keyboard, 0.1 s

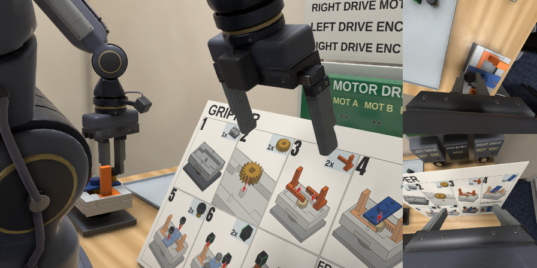R 94 108 495, 33 91 26, 61 0 -79, 110. L -181 279 884, 0 100 -1, -63 -1 -77, 25. Base. Camera 379, 0 22 98, 100 -1 0

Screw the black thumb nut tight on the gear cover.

L> e9 x6
